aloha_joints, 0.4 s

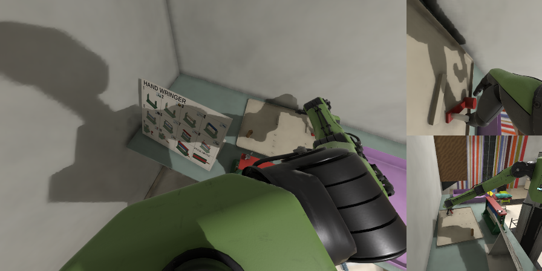R joints 7 53 48 -77 45, 227 -740 28, -68 -14 -72, 20 -98 0, 28, tips 15 17 124, 15 76 125, 6 44 74, -10 40 66. Torso joints 697. Base. Camera 109 -19 671, 42 -13 -90, -29 -96 0
[0.123, 0.931, 0.833, -1.345, 0.781, 0.29, 0.015, 0.017, 0.124, 0.015, 0.076, 0.125, 0.006, 0.044, 0.074, -0.010, 0.040, 0.066, 0.697, 0.000, 0.000, 0.000]

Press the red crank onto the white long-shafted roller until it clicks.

[0.123, 0.931, 0.833, -1.346, 0.781, 0.19, 0.015, 0.024, 0.124, 0.015, 0.069, 0.125, 0.006, 0.043, 0.074, -0.010, 0.041, 0.066, 0.697, 0.000, 0.000, -0.001]
